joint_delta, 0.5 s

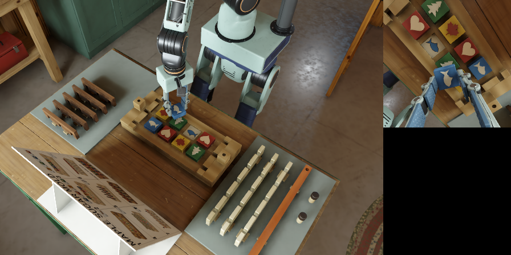R joints 22 20 28 127 -16 37 -49, 403 21 106, 0 0 -100, 92 -39 0, 45. Torso joints 405. Base. Camera 935 483 999, -46 -34 -82, -61 79 1

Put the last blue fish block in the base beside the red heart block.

R415570531464421491443492 B500500500
